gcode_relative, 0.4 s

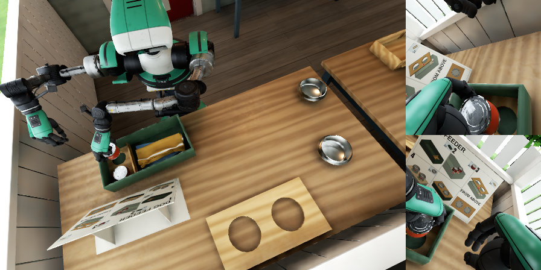R 482 -357 1068, 0 0 -100, 96 26 0, 6, tips 15 36 124, 24 58 125, 6 57 125, -10 40 66, -22 39 60. L 497 -233 940, 0 1 -100, -88 48 0, 59, tips 15 -10 124, 24 -84 125, 6 -83 125, -11 -43 56, -22 -42 51. Base. Camera 837 253 1733, -43 -7 -90, 4 99 -10

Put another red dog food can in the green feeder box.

T1 G91 G1 X0.0 Y0.0 Z0.0 A0.0 B0.0 C0.0 S6.6
T2 G91 G1 X-0.9 Y-7.8 Z-62.5 A0.0 B0.0 C0.0 S43.8
